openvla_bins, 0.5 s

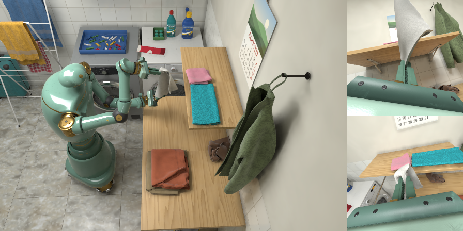R -89 -257 1541, 89 7 45, 23 78 -58, 7. L -72 -139 1792, 82 -22 -53, 11 97 -22, 3. Base. Camera 2450, 3 -60 -80

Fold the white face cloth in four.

128 128 128 128 128 128 15 128 128 128 128 128 128 1 128 128 128
